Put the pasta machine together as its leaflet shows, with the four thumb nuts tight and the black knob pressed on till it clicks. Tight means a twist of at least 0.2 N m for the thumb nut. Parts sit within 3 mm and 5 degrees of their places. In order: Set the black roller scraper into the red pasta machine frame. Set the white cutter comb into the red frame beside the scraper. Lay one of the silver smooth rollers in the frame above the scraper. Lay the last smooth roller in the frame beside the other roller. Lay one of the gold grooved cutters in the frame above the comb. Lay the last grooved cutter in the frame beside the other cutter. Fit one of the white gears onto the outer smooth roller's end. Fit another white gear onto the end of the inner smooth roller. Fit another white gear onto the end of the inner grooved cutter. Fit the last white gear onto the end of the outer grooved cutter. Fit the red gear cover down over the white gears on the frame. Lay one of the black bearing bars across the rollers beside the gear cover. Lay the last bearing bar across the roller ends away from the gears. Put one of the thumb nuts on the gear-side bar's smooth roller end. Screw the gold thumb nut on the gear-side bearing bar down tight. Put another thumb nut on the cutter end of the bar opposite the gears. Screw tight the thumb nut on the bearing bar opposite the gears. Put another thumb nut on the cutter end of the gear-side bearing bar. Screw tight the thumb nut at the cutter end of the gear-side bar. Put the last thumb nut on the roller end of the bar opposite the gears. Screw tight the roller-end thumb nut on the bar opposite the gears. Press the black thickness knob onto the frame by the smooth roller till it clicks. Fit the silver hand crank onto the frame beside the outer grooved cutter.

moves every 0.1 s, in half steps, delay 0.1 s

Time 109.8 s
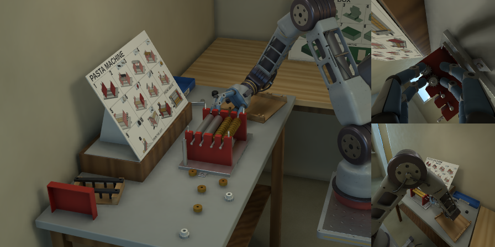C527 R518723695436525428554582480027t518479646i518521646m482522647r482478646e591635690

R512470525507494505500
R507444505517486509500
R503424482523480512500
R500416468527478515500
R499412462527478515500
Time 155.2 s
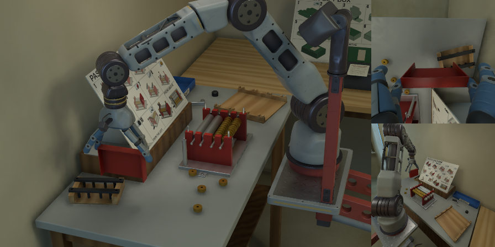C527 R451699599499600499405500531126t519406635i518593637m482577644r482429647e536607630

R596464542
R595464545
R589462550502502499500
R581460557
R575456566
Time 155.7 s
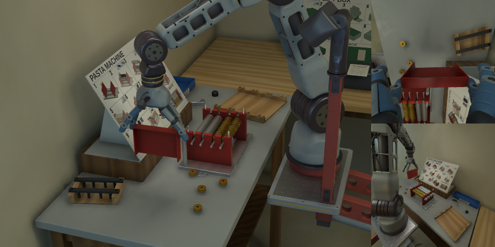C527 R472691610499600500405499532126t519406635i518593637m482577644r482429647e555597637

R568454574
R556454581
R545454587
R537452592502502499500
R533452594
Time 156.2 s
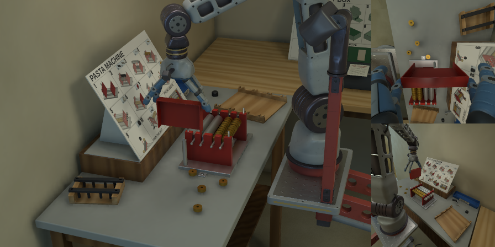C527 R488679631499600499405500532126t519406635i518593637m482577644r482429647e576591646

R530454596
R530456596
R535464597
R542476598502502499500
R550496596
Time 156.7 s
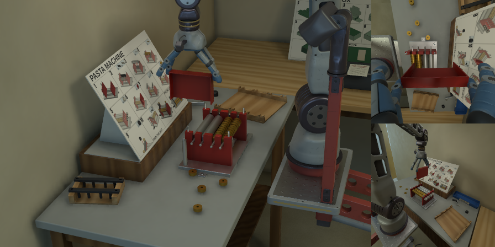C527 R497669656499600499406500533126t519406635i518593637m482577644r482429647e589590649

R556512590
R561532583
R566546575
R567554568
R564558563
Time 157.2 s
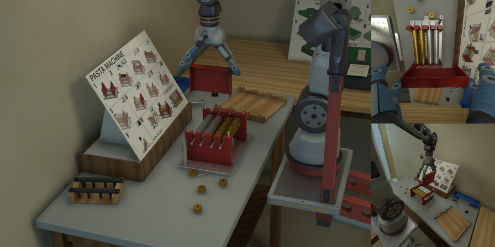C527 R514677679499600499406500534126t519406636i518593637m482577644r482429647e600591645

R552560551503502498500
R538558538
R522548522
R509536508
R501520502
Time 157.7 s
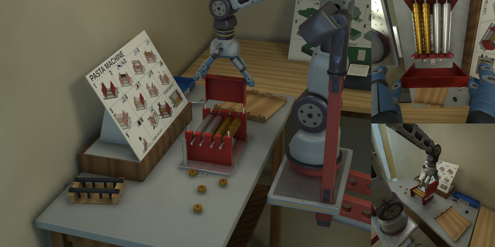C527 R523690687500600500406500534126t519406636i518593637m482577644r482429647e599591644

hold
hold
hold
R503512501499500503500
R507528500
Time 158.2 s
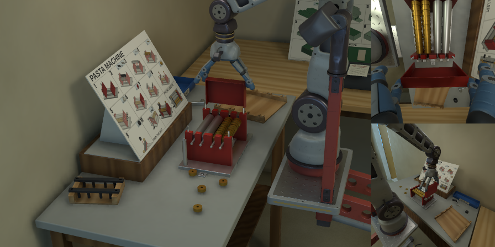C527 R523692687499600500406500534126t519406636i518593637m482577644r482429647e598591644

R506548499499498503500
R501562495
R499570491502500503500
R498568488503500505500
R498558489
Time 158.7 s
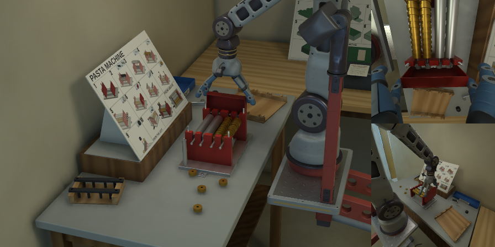C527 R524706686497600500406497534126t519406636i518593637m482577644r482429647e594590647

R499544494502500503500
R501532497
R502522499
R503512498
R507506496
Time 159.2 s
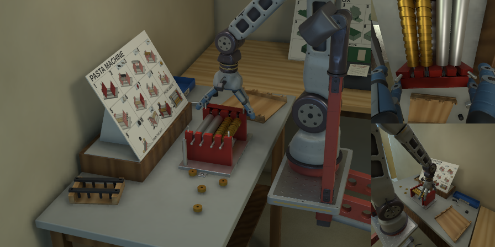C527 R523716685495600501406495534126t519406636i518593637m482577644r482429647e589590650

R503506498498500497500
R497510499496500493500
R494512501496500493500
R497512502
R498510501499500498500
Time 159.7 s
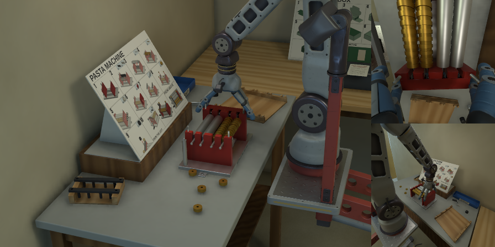C527 R523717685499600499406499534126t519406636i518593637m482578643r482429647e585590652

hold
hold
hold
Rm500509496r500489496
Rm500514493r500485493
Rm500514491r500485492
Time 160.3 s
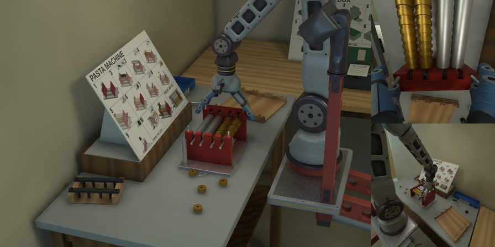C527 R523718685499600499406500534126t519406636i518593637m482582642r482423645e584591652

Rm500505497r500490495
Rm500497502r500498499
Rm500494505r500503502
Rm500494504
hold
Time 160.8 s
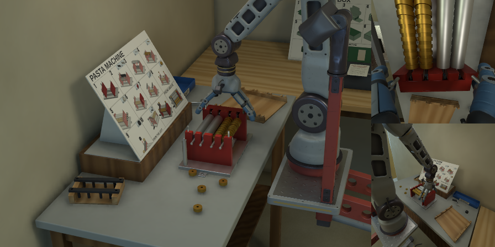C527 R523718685499600499406500534126t519407636i518593637m482587640r482414641e584591652

hold
R498490501m500499501
R498478501
R498466501
R497462502
R497468502502500499500
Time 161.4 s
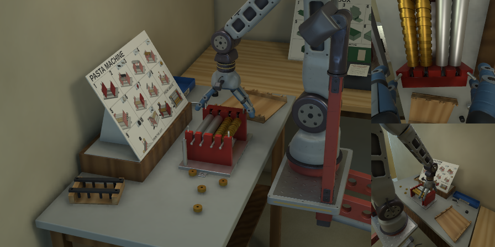C527 R523714685499600499406500534126t519407636i518593637m482585642r482415641e587590651

R498478501
hold
R500496500
hold
hold
R500506500
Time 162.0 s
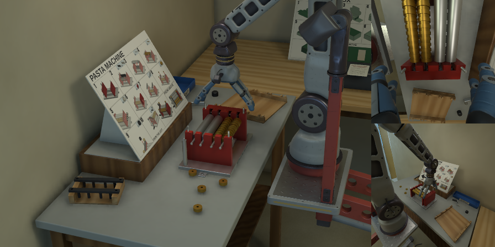C527 R522709685500600500406500534126t519407636i518593637m482584642r482415641e590590649

R500512500
R500520500499502498500
R499524498
R499526498
R502522499
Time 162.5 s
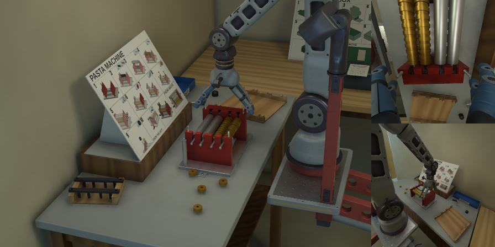C527 R522714685500600500406501535126t519407636i518593637m482584642r482415641e586590651

R502518499
R500512500
R500506500
R500502500
hold
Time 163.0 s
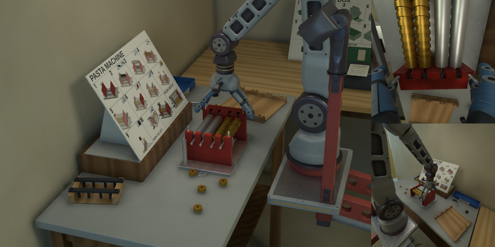C527 R523717685500600500406501535126t519407636i518593637m482584642r482415641e584591652

hold
Rm500491504r500511505
Rm500490504r500510504
Rm500484506r500515506
Rm500498501r500516505
Rm500495501r500516505
Rm500493502r500516505
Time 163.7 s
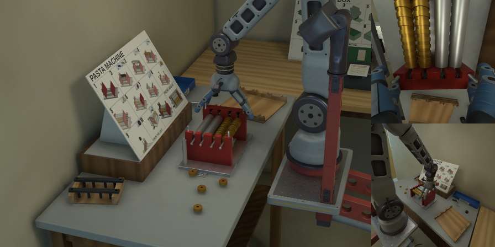C527 R522717685500600500406501535126t519406635i518593637m482578645r482428647e584591652

Rr500516504
hold
R498500501501500502500
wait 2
R498498501
R498496501497500502500
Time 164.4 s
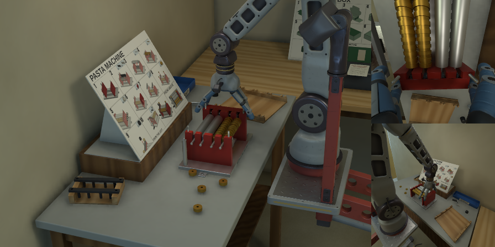C527 R523717685500600500406500535126t519406636i518593637m482578644r482430647e584591652

R499494503493500504500
R499494503493500504500
R500496500495500503500
hold
R500500500
